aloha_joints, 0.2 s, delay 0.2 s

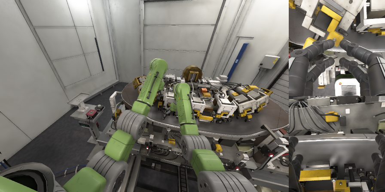R joints -12 64 -8 62 109 161 34, 673 -75 1099, 2 0 -100, 5 100 1, 126, tips 18 -74 147, 18 74 147, -18 74 147, -18 -74 147. L joints -13 53 46 29 39 -130 141, 734 77 1261, 41 4 -91, -8 -99 -8, 8, tips 18 12 147, 18 -12 147, -18 -12 147, -18 12 147. Torso joints 791. Camera 122 20 1656, 80 19 -57, 23 -97 0
[-0.234, 0.921, 0.799, 0.501, 0.684, -2.270, 2.467, 0.06, 0.018, 0.012, 0.147, 0.018, -0.012, 0.147, -0.018, -0.012, 0.147, -0.018, 0.012, 0.147, -0.205, 1.121, -0.141, 1.086, 1.901, 2.802, 0.585, 1.00, 0.018, -0.074, 0.147, 0.018, 0.074, 0.147, -0.018, 0.074, 0.147, -0.018, -0.074, 0.147, 0.791]

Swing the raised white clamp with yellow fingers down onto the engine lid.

[-0.216, 0.769, 0.809, 0.629, 0.627, -2.141, 2.382, 0.00, 0.018, 0.006, 0.147, 0.018, -0.007, 0.147, -0.018, -0.006, 0.147, -0.018, 0.006, 0.147, -0.206, 1.125, -0.144, 1.082, 1.909, 2.793, 0.593, 1.00, 0.018, -0.074, 0.147, 0.018, 0.074, 0.147, -0.018, 0.074, 0.147, -0.018, -0.074, 0.147, 0.791]
